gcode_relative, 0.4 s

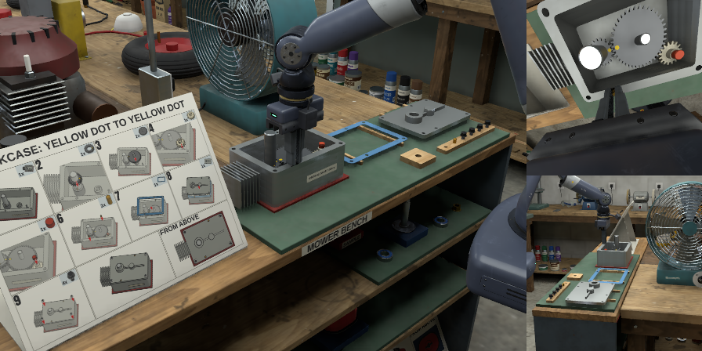R 536 139 110, 1 0 -100, -22 -97 0, 7. Base. Camera -48 1046 653, 52 -71 -48, -81 -59 0

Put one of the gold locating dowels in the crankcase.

G91 G1 X0.3 Y0.9 Z5.4 A0.0 B0.0 C0.0 S20.6
